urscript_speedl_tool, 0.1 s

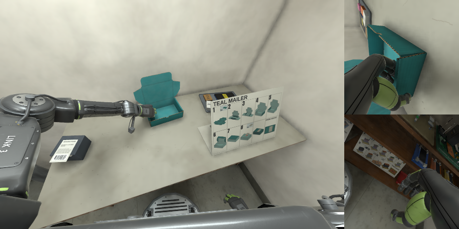R 320 841 36, 0 100 0, -26 0 97, 42, tips 15 18 124, 21 75 125, 4 75 125, -13 76 122, -27 78 109. L -164 576 503, -27 75 60, -96 -21 -17, 35, tips 14 -23 124, 21 -72 126, 4 -73 125, -13 -73 122, -18 -35 87. Base. Head -4 49. Camera 1442, 0 75 66, 100 0 0

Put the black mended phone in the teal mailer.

speedl(in_tool([0.000, 0.000, 0.000, 0.00, 0.00, 0.00]), a=5) # right
rq_move(143) # right
set_thumb([0.000, 0.000, 0.000]) # right
set_index([0.000, 0.000, 0.000]) # right
set_middle([0.000, 0.000, 0.000]) # right
set_ring([0.000, 0.000, 0.000]) # right
set_little([0.000, 0.000, 0.000]) # right
speedl(in_tool([-0.088, 0.045, -0.127, -0.15, 0.14, -0.50]), a=5) # left
rq_move(162) # left
set_thumb([0.000, 0.000, 0.000]) # left
set_index([0.000, 0.000, 0.000]) # left
set_middle([0.000, 0.000, 0.000]) # left
set_ring([0.000, 0.000, 0.000]) # left
set_little([0.000, 0.000, 0.000]) # left
set_base([0.000, 0.000, 0.00])
set_head([0.00, 0.00])
